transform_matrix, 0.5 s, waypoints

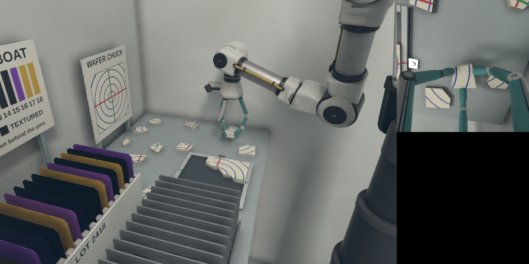R 127 -583 843, 0 -1 -100, -76 -65 0, 40, tips 0 -25 199, 23 14 199, -23 14 199. Base. Camera 458 304 1337, -21 -86 -47, -97 23 1
matrix: 0.647 -0.762 -0.002 0.127 -0.762 -0.647 -0.005 -0.583 0.003 0.005 -1.000 0.843; gripper: 0.040; thumb: 0.000 -0.025 0.199; index: 0.023 0.014 0.199; middle: -0.023 0.014 0.199
base: 0.000 0.000 0.000

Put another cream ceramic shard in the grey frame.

matrix: 0.984 0.176 0.004 0.148 0.176 -0.984 -0.002 -0.516 0.003 0.003 -1.000 0.848; gripper: 0.025; thumb: 0.000 -0.011 0.195; index: 0.005 0.001 0.193; middle: -0.006 0.004 0.194
